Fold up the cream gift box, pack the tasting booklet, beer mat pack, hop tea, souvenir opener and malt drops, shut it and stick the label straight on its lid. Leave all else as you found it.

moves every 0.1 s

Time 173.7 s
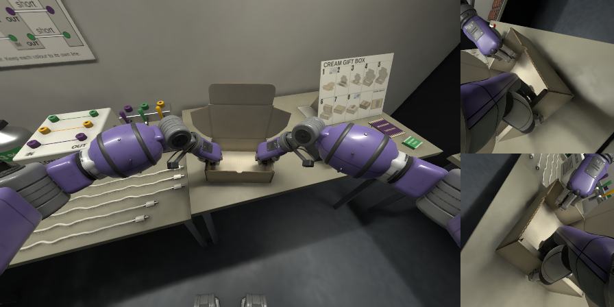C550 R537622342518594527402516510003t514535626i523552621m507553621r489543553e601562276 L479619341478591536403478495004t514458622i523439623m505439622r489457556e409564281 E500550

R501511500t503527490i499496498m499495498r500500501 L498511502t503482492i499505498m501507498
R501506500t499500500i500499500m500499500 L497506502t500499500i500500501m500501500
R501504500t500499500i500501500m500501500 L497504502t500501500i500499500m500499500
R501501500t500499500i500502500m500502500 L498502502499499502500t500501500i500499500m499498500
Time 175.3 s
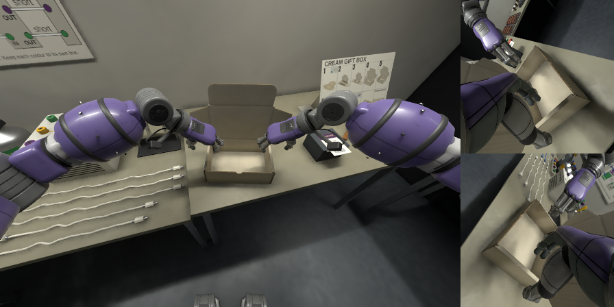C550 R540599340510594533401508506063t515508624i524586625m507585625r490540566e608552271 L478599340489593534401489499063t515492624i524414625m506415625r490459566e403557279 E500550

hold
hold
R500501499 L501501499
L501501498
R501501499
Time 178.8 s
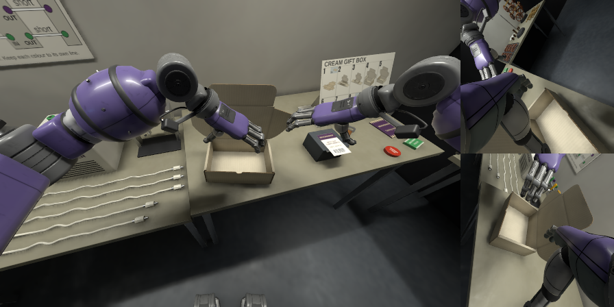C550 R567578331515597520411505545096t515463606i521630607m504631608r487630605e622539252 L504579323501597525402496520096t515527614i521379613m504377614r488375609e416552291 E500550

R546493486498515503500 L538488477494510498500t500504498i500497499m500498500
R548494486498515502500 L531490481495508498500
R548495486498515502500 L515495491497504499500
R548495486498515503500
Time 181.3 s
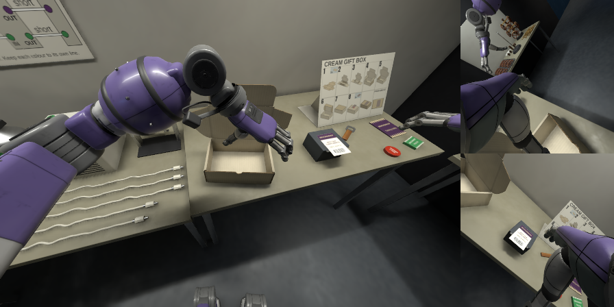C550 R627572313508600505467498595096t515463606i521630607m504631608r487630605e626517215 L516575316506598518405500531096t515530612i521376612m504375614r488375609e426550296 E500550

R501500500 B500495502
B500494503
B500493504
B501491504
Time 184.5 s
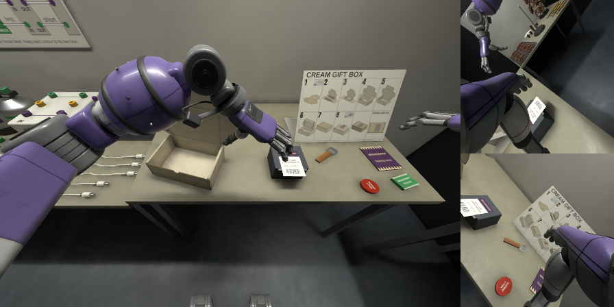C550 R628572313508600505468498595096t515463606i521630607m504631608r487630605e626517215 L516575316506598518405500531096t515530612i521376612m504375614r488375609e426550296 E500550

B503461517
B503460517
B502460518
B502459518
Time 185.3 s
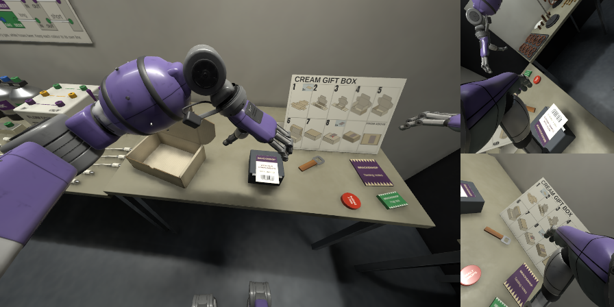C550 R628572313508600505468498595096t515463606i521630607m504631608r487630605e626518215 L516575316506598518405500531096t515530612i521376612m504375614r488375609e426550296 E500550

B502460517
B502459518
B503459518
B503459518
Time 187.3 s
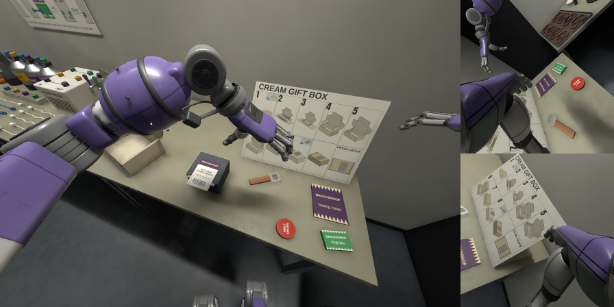C550 R627572313508600505467498595096t515463606i521630607m504631608r487630605e626518215 L516575316506598518405500531096t515530612i521376612m504375614r488375609e425550296 E500550

B502472512
B501474512
B501474511
B501475511
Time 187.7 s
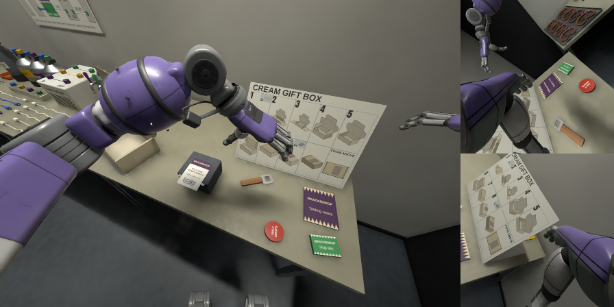C550 R628572313508600505468498595096t515463606i521630607m504631608r487630605e626518215 L516575316506598518405500531096t515530612i521376612m504375614r488375609e426550296 E500550

B501477510
B501479509
B501480509
B501481509
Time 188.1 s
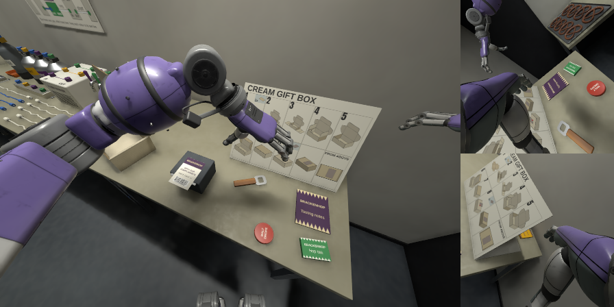C550 R627572313508600505467498595096t515463606i521630607m504631608r487630605e626518215 L516575316506598518405500531096t515530612i521376612m504375614r488375609e426550296 E500550

B501482508
B501483507
B501485506
B501487506
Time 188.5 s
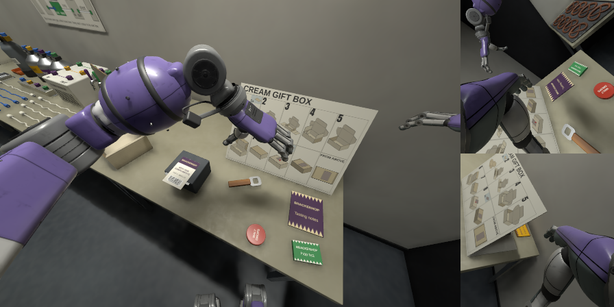C550 R627572313508600505467498595096t515463606i521630607m504631608r487630605e626518215 L516575316506598518405500531096t515530612i521376612m504375614r488375609e425550296 E500550

B501488505
B501489504
B500491504
B500493504
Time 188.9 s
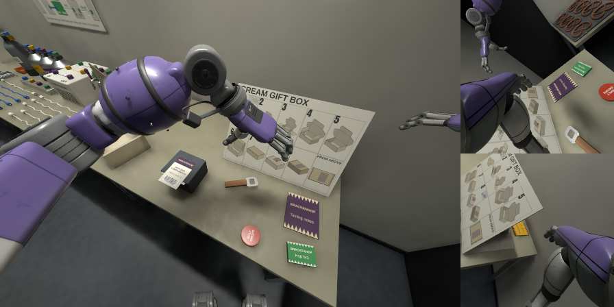C550 R627572313508600505467498595096t515463606i521630607m504631608r487630605e626518215 L516575316506598518405500531096t515530612i521376612m504375614r488375609e425550296 E500550

B500494503
B500496501
B500498501
hold
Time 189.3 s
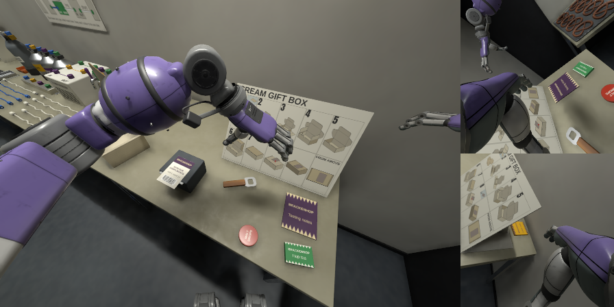C550 R627572313508600505467498595096t515463606i521630607m504631608r487630605e626518215 L516575316506598518405500531096t515530612i521376612m504375614r488375609e425550296 E500550

hold
hold
hold
hold
R500504500 L500504500e501507500
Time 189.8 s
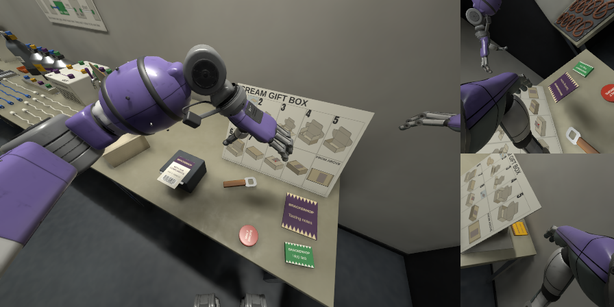C550 R627572313508600505467498595096t515463606i521630607m504631608r487630605e626518215 L516575316506598518405500531096t515530612i521376612m504375614r488375609e426550296 E500550

R500510500499500500500e499503502 L500511500499500500500e503519501
R500517500e498507503 L500517500e504528502
R500523500e498512502 L500522500e504534502
R500525500e498514501 L500525500e504534501
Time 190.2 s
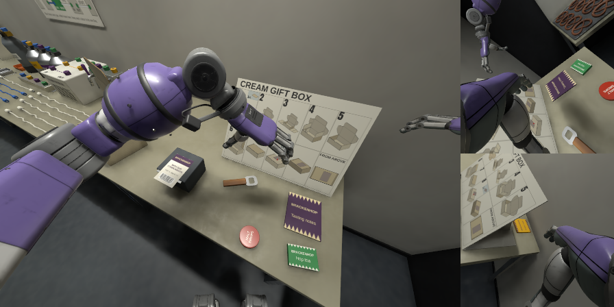C550 R628573311508600504468499595096t515463606i521630607m504631608r487630605e625514214 L516576314506598517405500531096t515530612i521376612m504375614r488375609e427555294 E500550

R500525499e498515502 L500525500e503532501
R500521500e499515501 L500521500e503527502
R500519500e499516501 L500519500e502525502
R500517500e499515501 L500517500e502523502
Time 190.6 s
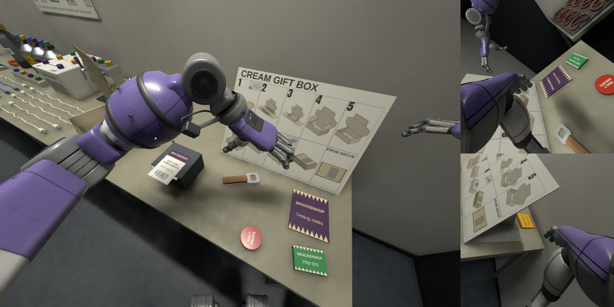C550 R628574308508600504467499595096t515463606i521630607m504631608r487630605e625512212 L516576311506598517405500531096t515530612i521376612m504375614r488375609e428559292 E500550

R500518500e499515501 L500519500e502523502
R500519500e499515501 L500519500e502524502
R500520500e499516501 L500519500e502524502
R500520500e499517501 L500519500e502524502
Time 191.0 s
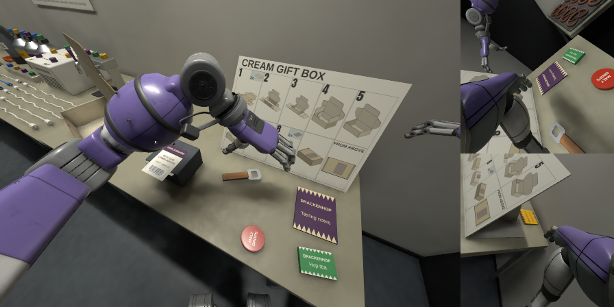C550 R628574306508600504467498595096t515463606i521630607m504631608r487630605e624510211 L516576309506598517405500531096t515530612i521376612m504375614r488375609e429560291 E500550

R500520500e499518501 L500521500e502525501
R500519501e499517500 L500519500e502524502
R500517500501500500500e498517500 L500516500e503523503
R500510500e498513499 L500510500501500500500e503517504
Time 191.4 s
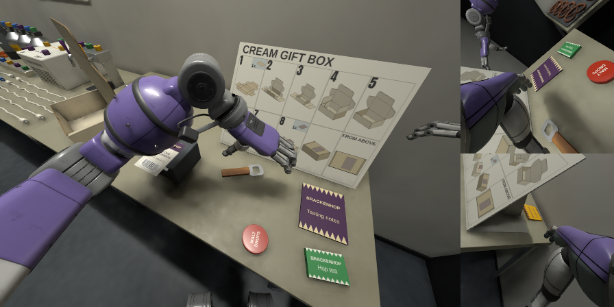C550 R627573304508600505467498595096t515463606i521630607m504631608r487630605e624508209 L516575307506598517405500531096t515530612i521376612m504375614r488375609e430562290 E500550

L500504500e502508502
Le501502500
hold
hold
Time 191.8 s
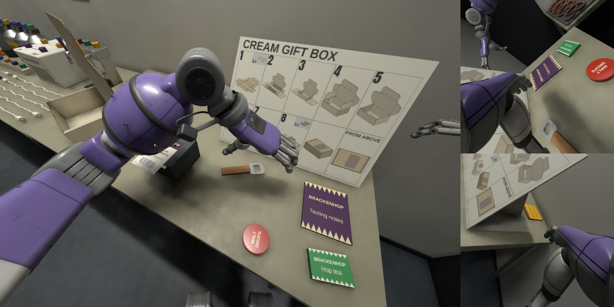C550 R628571304508600505468498595096t515463606i521630607m504631608r487630605e623507208 L516574307506598518405500531096t515530612i521376612m504375614r488375609e431562290 E500550

hold
R504506519500494500500 L496488509497507500500
R509511538501489499500 L491476519493513501500
R510514545501487499500 L491471524491515501500
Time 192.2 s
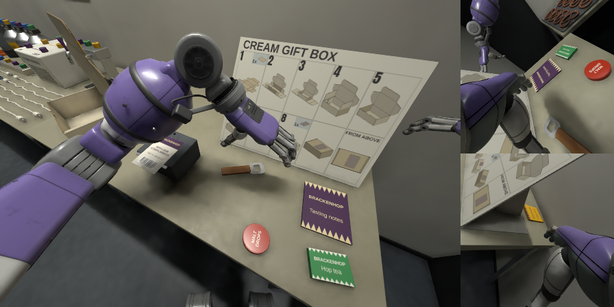C550 R629573312508599507460497591096t515463606i521630607m504631608r487630605e626515216 L515569310507599513408501540096t515530612i521376612m504375614r488375609e432558292 E500550

R509513544501487499500 L492468524491516501500
R504512542501488499500 L493467522492516502500
R499512541501488499500 L495467521492515502500e522457515
R492513539501488499500 L498467521491515503500e524447513
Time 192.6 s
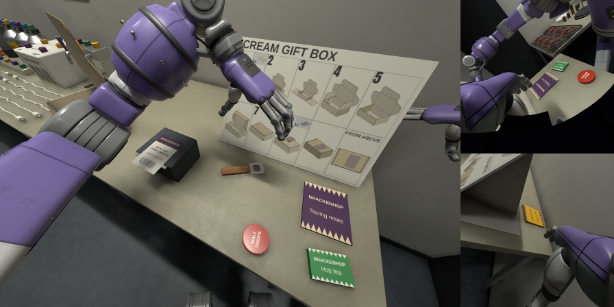C550 R631579331507599509443496582096t515463606i521630607m504631608r487630605e626533237 L511555320506600497420506560096t515530612i521376612m504375614r488375609e441543299 E500550

R486512535501490499500 L502466520490514504500e533445508
R481511529500492499500 L512468514490511504500e544449503
R479510523500493499500 L521473507491508503500e552456498
R478509520501493499500 L529486494493503502500e537473495
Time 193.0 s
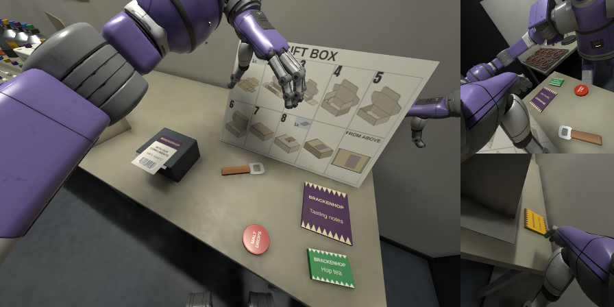C550 R624584343506599510432497573096t515463606i521630607m504631608r487630605e620541253 L516541325500598482432514572096t515530612i521376612m504375614r488375609e460521300 E500550

R474509521501493499500 L537500481496497501500e514488498
R472509522500494499500 L538513474499493500500e493502501
R471509522500494500500 L536520470501491499500e485512503
R480506515500495500500 L534523468502490498500e483516503
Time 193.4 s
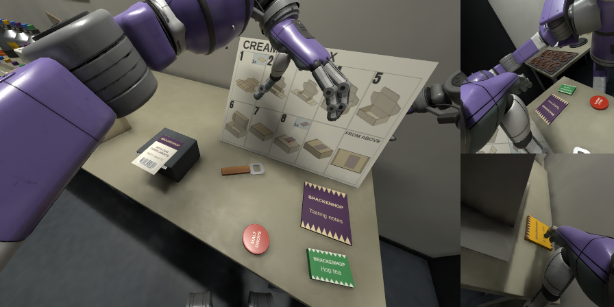C550 R612588353505599511425497566096t515463606i521630607m504631608r487630605e614544263 L532544315501598479427515567096t515530612i521376612m504375614r488375609e461520300 E500550

R493503505 L531525469502490498500
L530527468503490498500
L529528468504490498500
R500500500 L528530467504490497500
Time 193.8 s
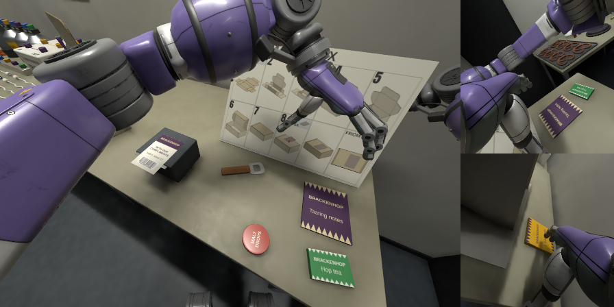C550 R610589354505599511424497564096t515463606i521630607m504631608r487630605e613545265 L545555301505599485418513556096t515530612i521376612m504375614r488375609e458526301 E500550

L527532468504491497500e499511500
L526534468504491498500e503512499
L524534469504492498500e508513499
L522537472504493498500
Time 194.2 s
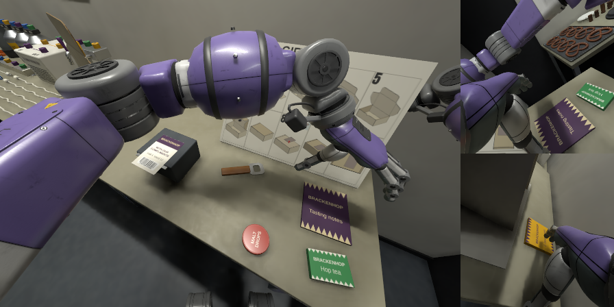C550 R610589354505599511424497564096t515463606i521630607m504631608r487630605e613545265 L557570288508599492412511546096t515530612i521376612m504375614r488375609e460531301 E500550

L518540476503495499500
L511530483502497499500
L504511493
hold
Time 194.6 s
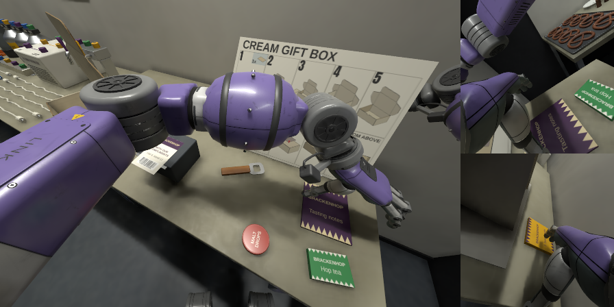C550 R610589354505599511424497564096t515463606i521630607m504631608r487630605e613545265 L562582281509599496410510542096t515530612i521376612m504375614r488375609e463535300 E500550

L500500500
hold
hold
Lm500506507
Lm499512506
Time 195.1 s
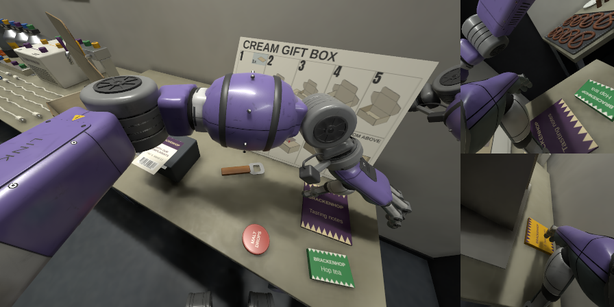C550 R610589354505599511424497564096t515463606i521630607m504631608r487630605e613545265 L562582281510599495410511542096t515530612i521376612m504376616r488375609e463535300 E500550

Lm499515506
Lm500517504
Lm500514504
Lm500514503
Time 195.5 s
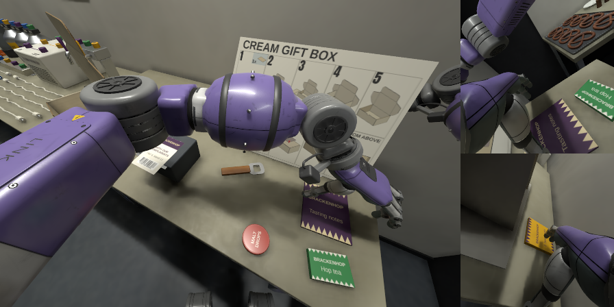C550 R610589354505599511424497564096t515463606i521630607m504631608r487630605e613545265 L562582281510599495410511542096t515530612i521376612m504397623r488375609e463535300 E500550

Lm500512503
hold
hold
Lm500501500
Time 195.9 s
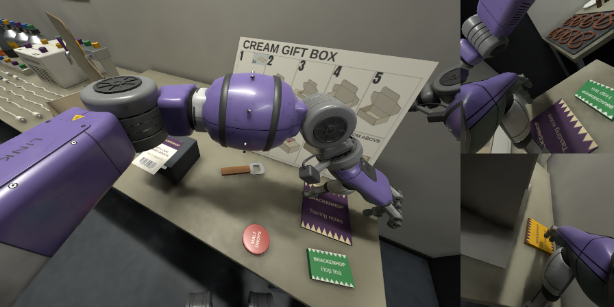C550 R610589354505599511424497564096t515463606i521630607m504631608r487630605e613545265 L562582281510599495410511542096t515530612i521376612m504409626r488375609e463535300 E500550

hold
hold
L500512500
L500523500
L500521500
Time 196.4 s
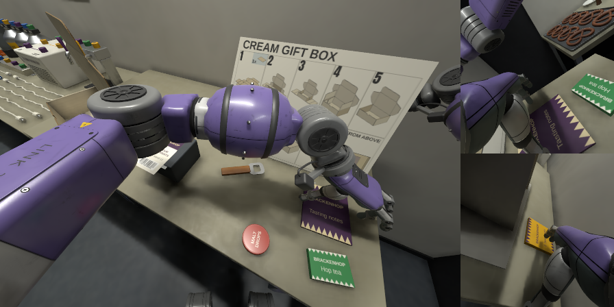C550 R610589354505599511424497564096t515463606i521630607m504631608r487630605e613545265 L562588281510599495410511542096t515530612i521376612m504409626r488375609e463538300 E500550

L500514500
L500507500
L500503500
hold
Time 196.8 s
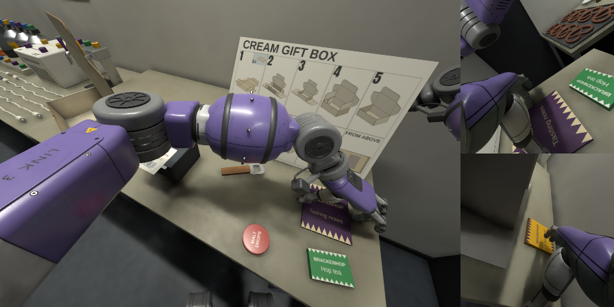C550 R610589354505599511424497564096t515463606i521630607m504631608r487630605e613545265 L562591281510599495410511542096t515530612i521376612m504409626r488375609e463541299 E500550

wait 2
L500501500
L500502500
L500503500
L500503500
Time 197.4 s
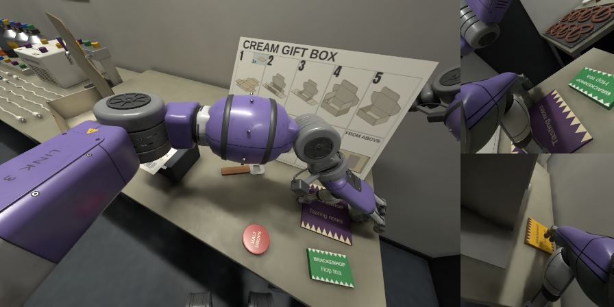C550 R610589354505599511424497564096t515463606i521630607m504631608r487630605e613545265 L562591281510599495410511542096t515530612i521376612m504409626r488375609e463541299 E500550

L500503500
L500502500
L500500500
Lm500501500
Lm501501499
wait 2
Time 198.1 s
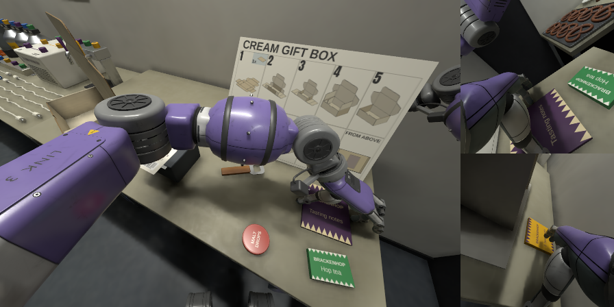C550 R610589354505599511424497564096t515463606i521630607m504631608r487630605e613545265 L562592281510599495410511542096t515530612i521376612m504410625r488375609e463542299 E500550

Lm499499501
Lt497500500
Lt490493504
Lt491484509
Lt491484507m500500499
Lt488481505
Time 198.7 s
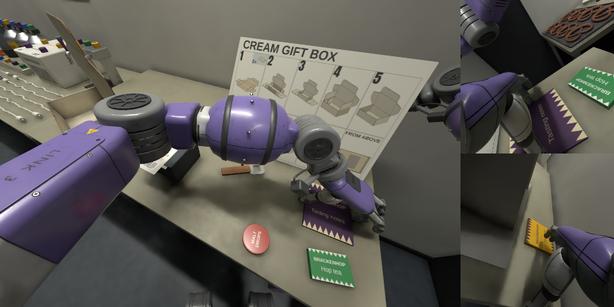C550 R610589354505599511424497564096t515463606i521630607m504631608r487630605e613545265 L562592281509599496410510542096t507524617i521376612m504407626r488375609e463541299 E500550

Lt487476504m501503499
Lt491474505m501506500
Lt494477503m501510500
Lt496483502m500511500
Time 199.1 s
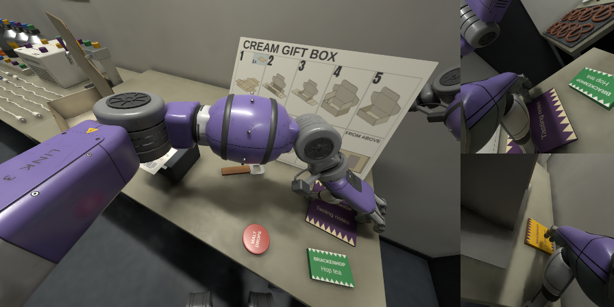C550 R610589354505599511424497564096t515463606i521630607m504631608r487630605e613545265 L562591281510599496410510542096t494512618i521376612m505403625r488375609e463541299 E500550

hold
hold
Lt501487503
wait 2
R499505500 L500500500
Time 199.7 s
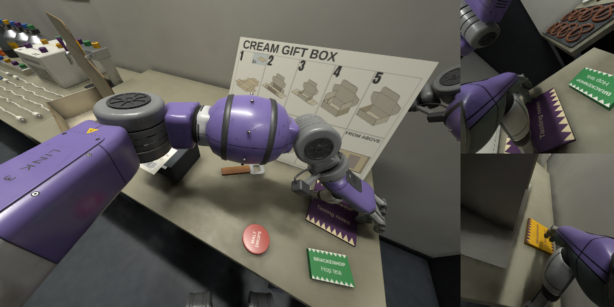C550 R610589354505599511424497564096t515463606i521630607m504631608r487630605e613545265 L562591281510599496410511542096t492511617i521376612m505403625r488375609e463541299 E500550

R497512499499500499500 L499496500t502487504
R497514499498500498500 L500490500t502487503m499513499
R499512499 L500485500
R502507498 L500480500
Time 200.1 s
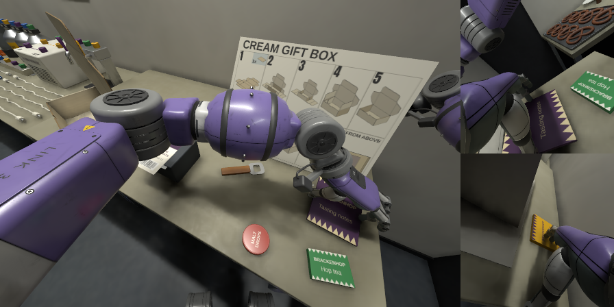C550 R609594354507599510424499565096t515463606i521630607m504631608r487630605e613547265 L562587281510599496410511542096t493510618i521376612m504402625r488375609e463539300 E500550

R506504495500501500500 L500476500
R511503492499502499500 L500482501
R517502489499502499500m500497502
R520502487499502499500i500498502m500496503
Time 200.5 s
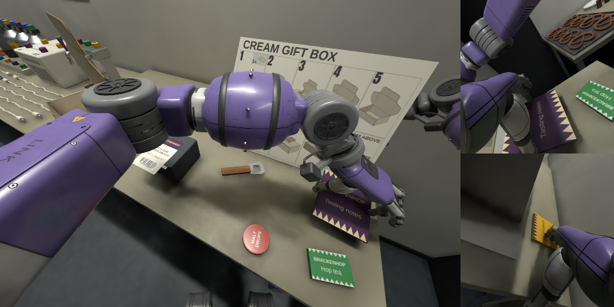C550 R613594351507599510425498566096t515463606i521631606m504633607r487630605e615546262 L562580281510599496410511542096t493510618i521376612m504402625r488375609e463536300 E500550

R522502485499503499500m500495503
R523502484499503499500i500497502
R523503484499502499500m501495503
R523503484499502499500m501495503
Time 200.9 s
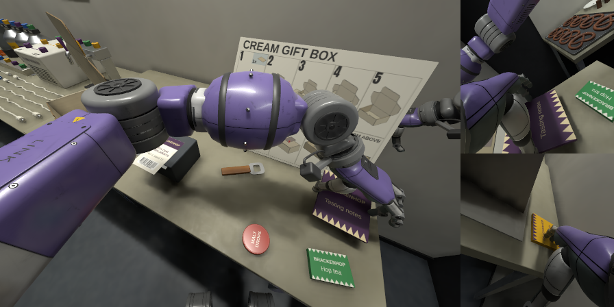C550 R622594345507599510427498569096t515463606i521630607m504632607r487630605e618545256 L562580281510599495410511542096t493510618i521376612m504402625r488375609e463536300 E500550

R521503485498503499500m501495503
R516503489m500494503
R513503492498502499500i500498502
R508499495m500494503
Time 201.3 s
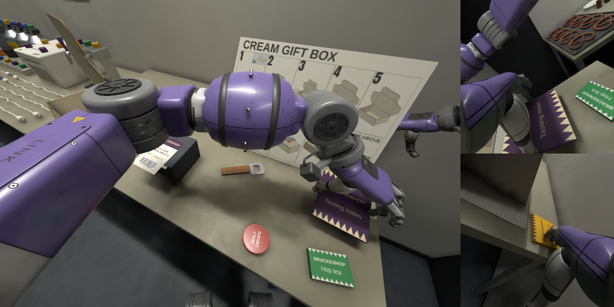C550 R629594341507599510430498571096t515463606i521630607m504632607r487630605e620544253 L562581281510599495410511542096t493510618i521376612m504402625r488375609e463536300 E500550

R504493497m500494503
R498486502499498499500
R493480508500495499500i500501499m500501499
R493484508500495500500m500504498
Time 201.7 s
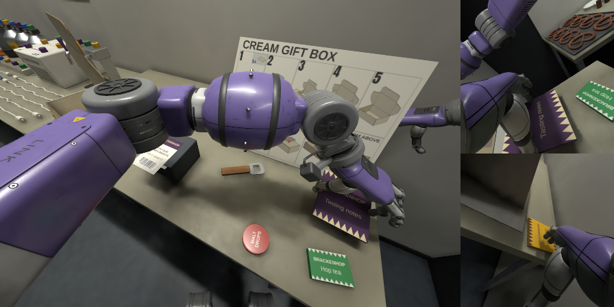C550 R628588341508599509427499569096t515463606i521628608m504626610r487630605e619543254 L562581281510599495410511542096t493510618i521376612m504402625r488375609e463536300 E500550

hold
R500499500
hold
Rm500501500
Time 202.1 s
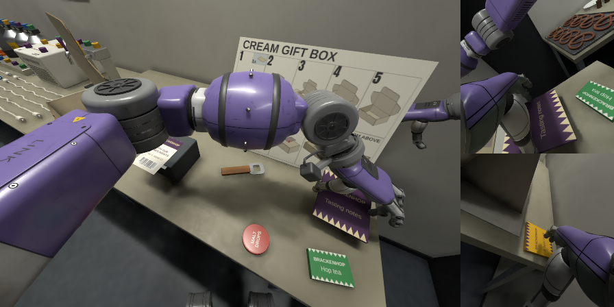C550 R627587342507599509426499567096t515463606i521629607m504630608r487630605e619542256 L562581281510599495410511542096t493510618i521376612m504402625r488375609e463536300 E500550

hold
R498500502500499499500t500504504i500496504m500496504r500496504
R491499507501496499500t500510508i500490508m500490508r500490508
R485499513502493499500t500512509i500487510m500487510r500488510
R484499514503491499500t500510507i500487509m500487509r500487509
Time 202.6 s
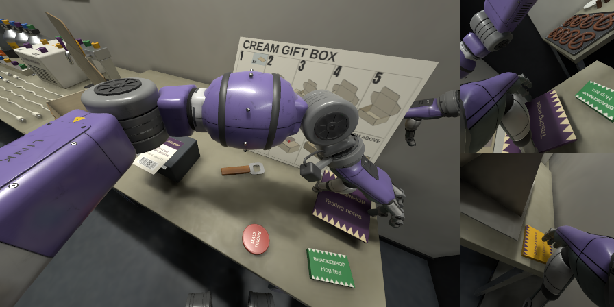C550 R624586345508599511422499563096t515472613i521620615m504621616r487622612e617543259 L562581281510599495410511542096t493510618i521376612m504402625r488375609e463536300 E500550

R484498514503491499500t500507505i500488508m500488508r500488508
R484498514503491499500i500495503m500495503r500494503
R484498515502491499500t500504502i500496502m500496502r500496502
R483498515502491499500t500504502e489497516
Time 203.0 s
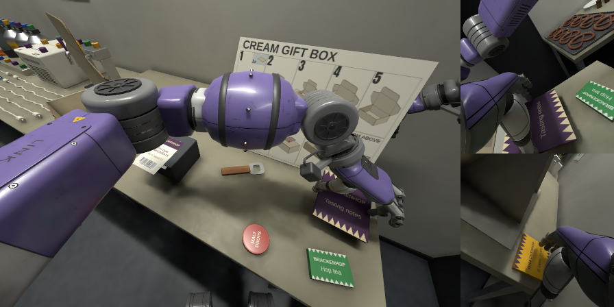C550 R617585352507598516414498551096t515480619i521610622m504611623r488611619e613544266 L562581281510599495410511542096t493510618i521376612m504402625r488375609e463536300 E500550

R484499514503492499500i500498501e491497515
R484501514503492499500t500502500i500495502m500497501
R487504512502493499500t500502501i501500500m500500501
R492511507501495499500t500506502i500498501m500499500
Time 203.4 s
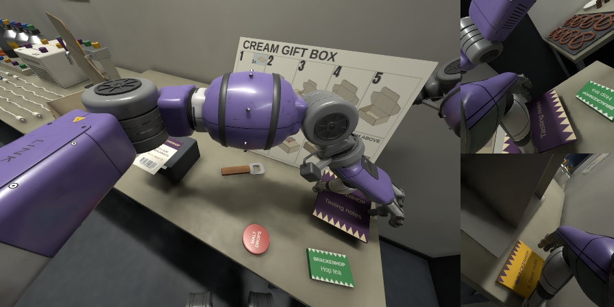C550 R610586358506598521409497541096t515484620i521607623m504608624r488610620e608543273 L562581281510599495410511542096t493510618i521376612m504402625r488375609e463536300 E500550

R497516502t500513503i500495501m500497500
R499514501t500499500i500501499m500501499
R500509500t500495499i500504499m500502500
hold
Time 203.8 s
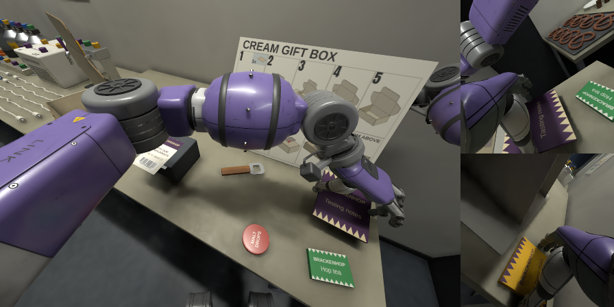C550 R609592359506598521408498539096t515487622i521608623m504609624r488610620e606545274 L562581281510599495410511542096t493510618i521376612m504402625r488375609e463536300 E500550

hold
hold
hold
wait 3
R501500500
